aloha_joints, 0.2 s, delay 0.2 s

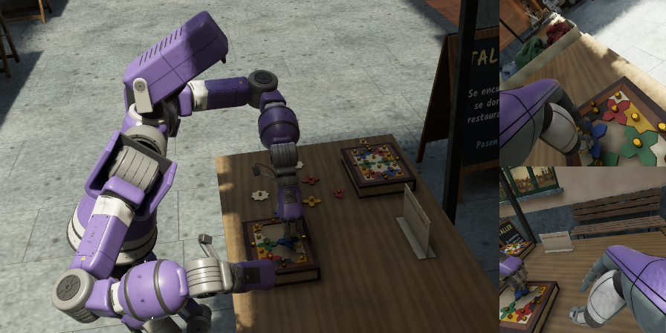R joints 162 125 -129 116 -70 70 -172, 336 -346 212, -5 71 -71, 100 7 0, 15, tips 15 26 124, 15 68 125, 6 44 74, -10 40 66. L joints 106 27 -105 109 79 -38 2, 399 -65 97, -1 1 -100, -14 99 1, 2, tips 15 -34 124, 16 -56 126, 7 -45 63, -10 -43 56. Torso joints 476. Base. Camera 438 -1413 1135, -8 85 -51, 100 4 -9
[1.842, 0.477, -1.839, 1.894, 1.382, -0.667, 0.035, 0.02, 0.015, -0.034, 0.124, 0.016, -0.056, 0.126, 0.007, -0.045, 0.063, -0.010, -0.043, 0.056, 2.830, 2.184, -2.260, 2.018, -1.222, 1.215, -3.005, 0.15, 0.015, 0.026, 0.124, 0.015, 0.068, 0.125, 0.006, 0.044, 0.074, -0.010, 0.040, 0.066, 0.476, 0.000, 0.000, 0.000]

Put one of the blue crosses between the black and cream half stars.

[1.801, 0.367, -1.854, 1.766, 1.368, -0.631, 0.030, 0.01, 0.016, -0.043, 0.122, 0.017, -0.046, 0.123, 0.007, -0.045, 0.063, -0.010, -0.042, 0.056, 2.829, 2.185, -2.263, 2.018, -1.223, 1.214, -3.006, 0.15, 0.015, 0.026, 0.124, 0.015, 0.068, 0.125, 0.006, 0.044, 0.074, -0.010, 0.040, 0.065, 0.477, 0.000, 0.000, 0.000]
